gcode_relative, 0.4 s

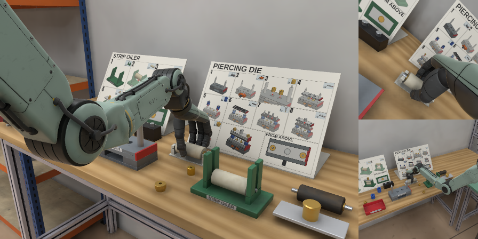R 767 119 35, 0 0 -100, 100 0 0, 35, tips 19 28 149, 27 83 150, 5 82 151, -17 81 146. Base. Camera 45 -358 428, 77 55 -33, 57 -82 -1

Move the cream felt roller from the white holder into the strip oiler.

G91 G1 X0.4 Y0.0 Z0.0 A0.0 B0.0 C0.0 S17.5
M100 (thumb) 4.4 36.5 -17.2
M100 (index) -1.0 -18.1 -8.2
M100 (middle) 0.7 -11.1 -5.2
M100 (ring) 0.5 -4.0 -2.2
